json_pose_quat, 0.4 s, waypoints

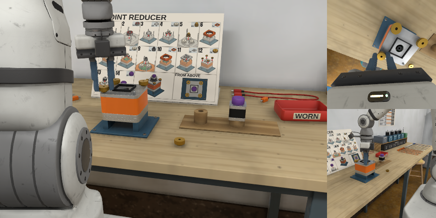R 460 87 121, 0 0 -100, 51 -86 0, 24. Base. Camera -222 -220 334, 91 21 -35, 22 -97 -1
{"arm": {"position": [0.460, 0.087, 0.121], "rotation": [0.001, -0.965, -0.263, -0.001], "gripper": 0.024}, "base": [0.000, 0.000, 0.000]}

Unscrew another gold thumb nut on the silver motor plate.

{"arm": {"position": [0.460, 0.088, 0.121], "rotation": [0.001, -0.955, -0.298, -0.001], "gripper": 0.019}}
